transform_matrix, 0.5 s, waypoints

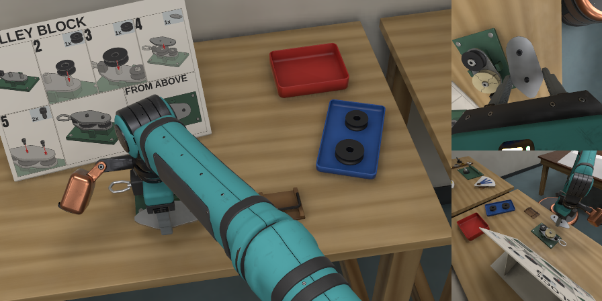R 538 -419 910, 0 0 -100, -42 91 0, 62. Base. Camera 154 231 1877, 25 -63 -74, -95 -30 -6
matrix: -0.908 -0.419 0.002 0.538 -0.419 0.908 -0.003 -0.419 -0.001 -0.004 -1.000 0.910; gripper: 0.062
base: 0.000 0.000 0.000

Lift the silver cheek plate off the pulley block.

matrix: -0.908 -0.420 0.001 0.532 -0.420 0.908 -0.001 -0.405 0.000 -0.001 -1.000 0.859; gripper: 0.052
